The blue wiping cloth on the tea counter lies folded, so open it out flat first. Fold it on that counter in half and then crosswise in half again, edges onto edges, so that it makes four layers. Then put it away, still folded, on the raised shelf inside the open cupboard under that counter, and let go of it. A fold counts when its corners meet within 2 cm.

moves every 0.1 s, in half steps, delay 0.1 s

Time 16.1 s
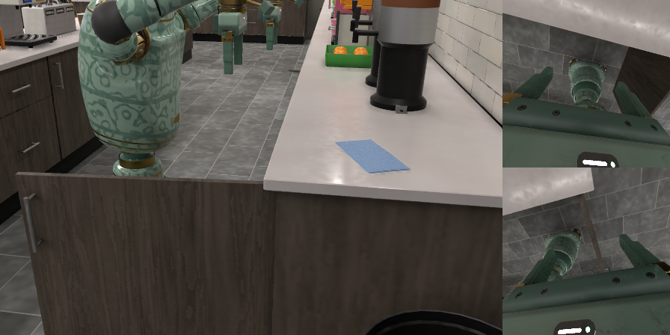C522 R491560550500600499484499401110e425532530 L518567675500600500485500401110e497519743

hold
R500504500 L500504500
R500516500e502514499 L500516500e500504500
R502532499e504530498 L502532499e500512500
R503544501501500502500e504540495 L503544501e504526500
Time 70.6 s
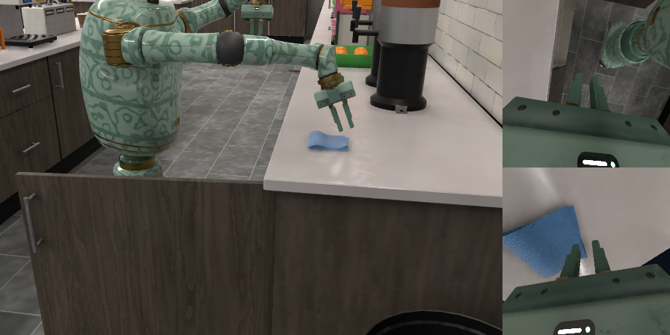C522 R571612600536590476591460485024e487554582 L505570714496596471401500515014e473543787

R464480506517496527507
R461492508520496532500
R461494508521498534508
R461494508521498534500
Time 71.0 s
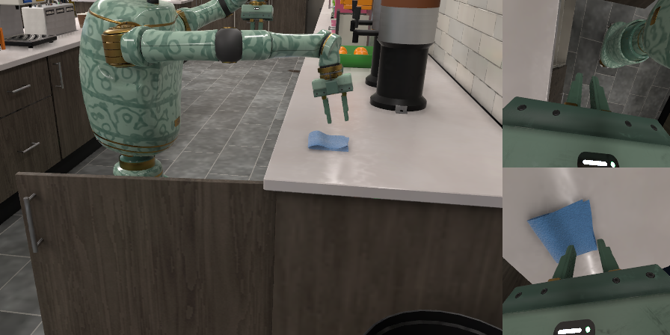C522 R564608601518598488597480483046e486551581 L505570713496596471401500515014e473543787

R461496508519496531500
R475498504513496520500
R489498501
hold
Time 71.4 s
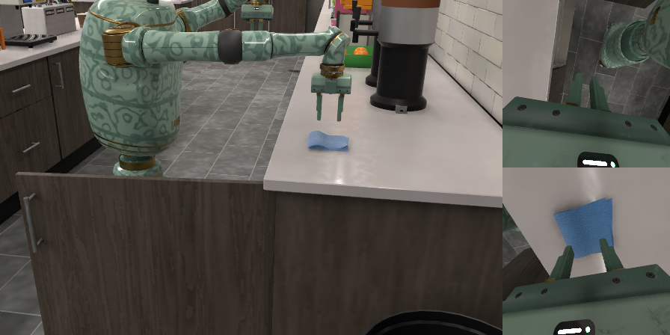C522 R558608602500600500599500484046e487552584 L505570713496596471401500515014e473543787

hold
R511532494500498500500
R519564489500496500500
R514566492500496500500
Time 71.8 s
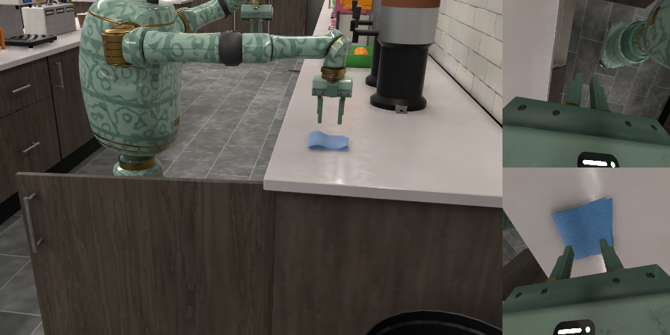C522 R559612601500600500599500485046e488554586 L505569713496596471401500515014e473543787

R505546497
R500534500
R500530500
R500520500
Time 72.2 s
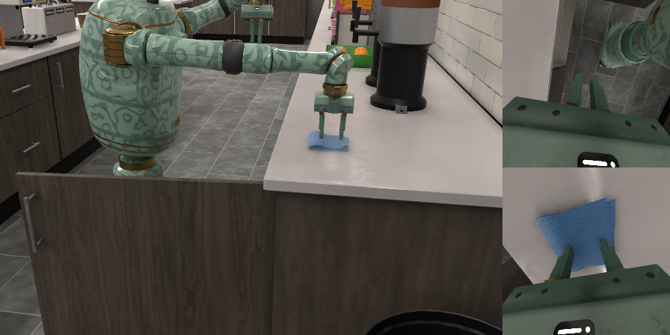C522 R561622600500600500599500487046e489561592 L505569713496596471401500515014e473543787

hold
hold
hold
R500502500
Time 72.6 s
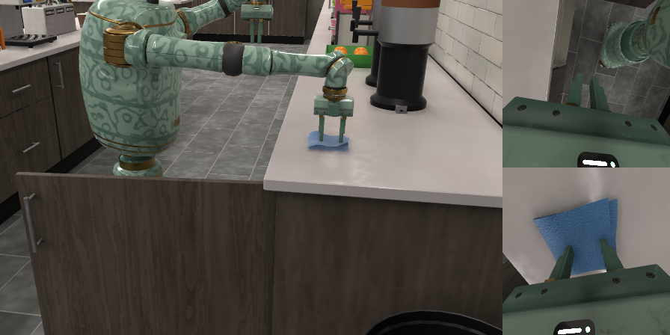C522 R561623600500600500599500486046e489562593 L505570713496596471401500515014e473543787

hold
R500504500
hold
R496504502
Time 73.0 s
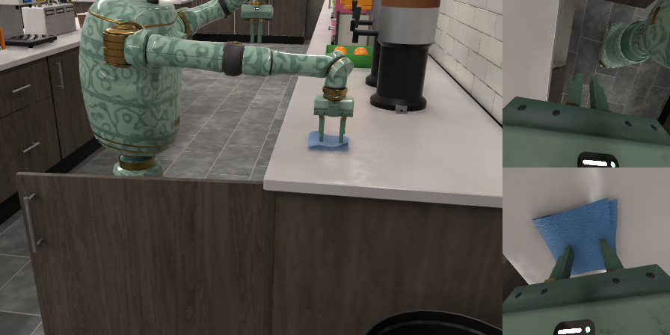C522 R561624600500600500599500487046e489562593 L505570714496596471401500515014e473543787

R480504509
R459504518499502498500
R446504523
R443504524500502500500
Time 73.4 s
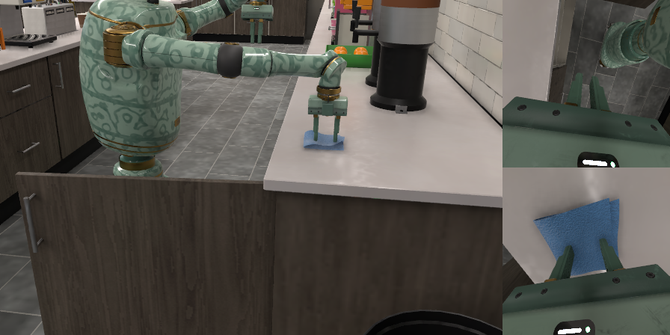C522 R555624603501600499599499486046e487561583 L505570713496596471401500515014e473543787

R444504526501504502500
R444506526
R444506523
R444504523501502502500
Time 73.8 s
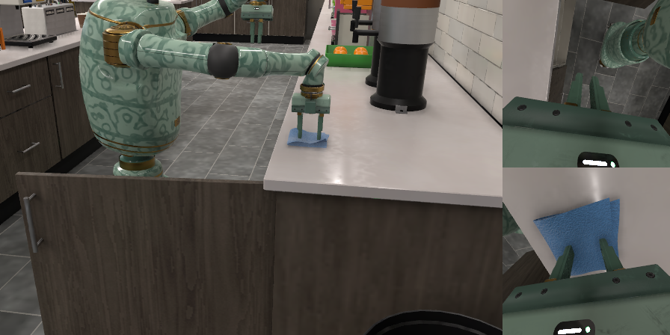C522 R544624608501600499599499484046e483559571 L505570714496596471401500515014e473543787

R444506523
R448506522500504500500
R465506515
hold
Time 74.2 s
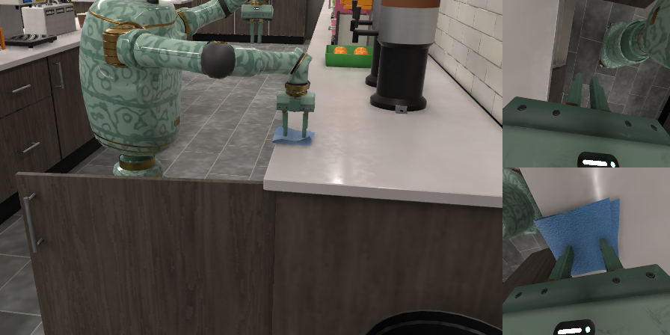C522 R534624613501600499598499482046e480558565 L505570714496596471401500515014e473543787

R496506502
hold
hold
R488476502
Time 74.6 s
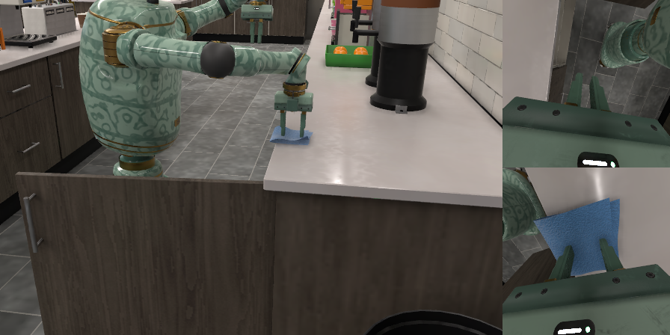C522 R533624613500600500598500482046e479558565 L505570714496596471401500515014e473543787

R475454504501500497503
R471456502497500486500
R471472502493500474500
R474486503492500468500
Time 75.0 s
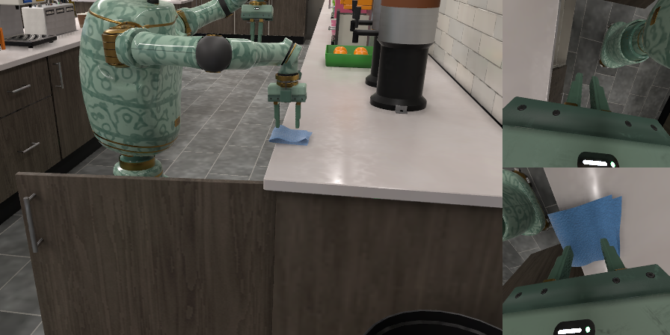C522 R529617614507600498598492482049e477553561 L505569714496596471401500515014e473543787

R474490503491500466505
R474492503491500466500
R474490503492500465500
R472490504492500465500
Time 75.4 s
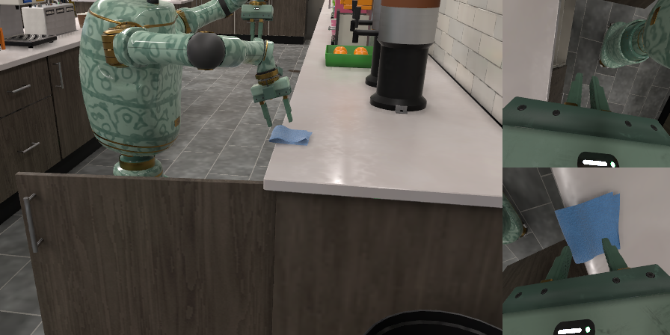C522 R523614614532594492593467483054e473551555 L505570714496596471401500515014e473543787

R472490504491500466505
R474492503491500466500
R475494504491500466500
R477500504492500465500
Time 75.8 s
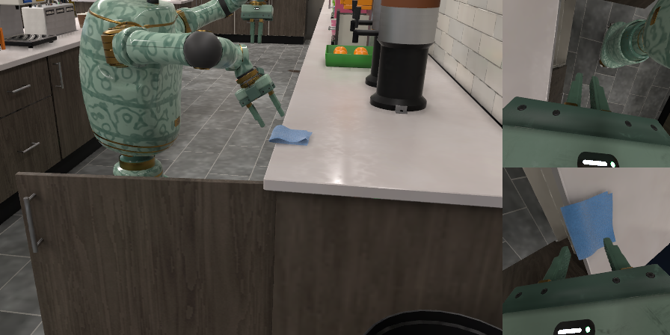C522 R517612615558580486579441487059e472550554 L505570713496596471401500515014e473543787

R479508503492500465500
R483518502492500465500
R485526501494500464500
R485532501494502464500
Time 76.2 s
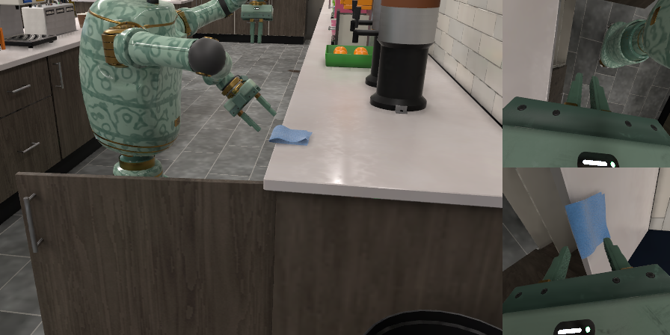C522 R514615616575564483564424490059e474555556 L505570714496596471401500515014e473543787

R486536503494502464500
R488538502494500464500
R488536502493500467500e498574522
R489520501496500480500
